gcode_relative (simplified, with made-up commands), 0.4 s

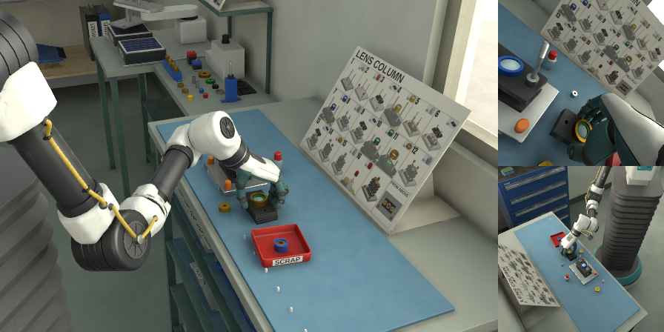R 451 -416 903, 0 0 -100, 64 -77 0, 46, tips 16 15 124, 21 76 126, 4 77 125, -13 76 122, -28 74 109. Base. Camera -526 -709 1593, 82 27 -51, 31 -95 1

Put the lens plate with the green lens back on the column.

G91 G1 X0.0 Y-0.4 Z9.9 A0.0 B0.0 C0.0 S30.1
M100 (thumb) 0.3 6.5 -2.1
M100 (index) 0.1 -4.7 -0.6
M100 (middle) 0.0 -3.2 -0.2
M100 (ring) -0.8 -1.0 -0.5
M100 (little) 0.0 -1.4 0.0
